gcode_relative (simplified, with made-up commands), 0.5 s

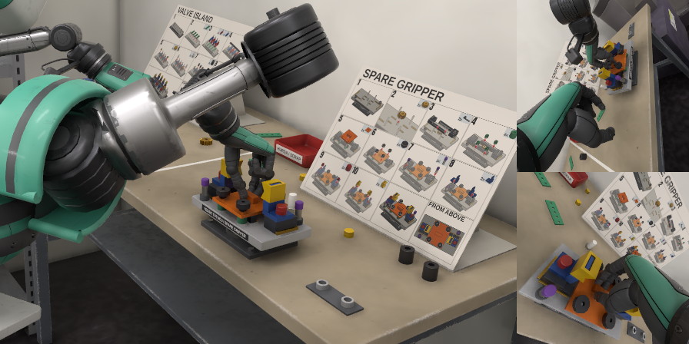R 508 -247 87, -7 -13 -99, 86 -51 1, 7, tips 15 36 123, 24 58 125, 7 59 125, -9 40 60, -21 40 55. L 524 -8 157, 32 -15 -93, -4 98 -17, 22, tips 15 -21 124, 15 -73 125, 6 -43 74, -10 -40 66, -22 -39 60. Base. Camera -584 -722 593, 86 36 -36, 41 -91 6

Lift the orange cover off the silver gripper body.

T1 G91 G1 X-0.3 Y-1.0 Z0.0 A0.0 B0.0 C0.0 S0.0
T1 M100 (ring) -0.5 1.6 -2.8
T1 M100 (little) -1.2 1.6 -4.0
T2 G91 G1 X0.0 Y0.0 Z0.0 A0.0 B0.0 C0.0 S22.0
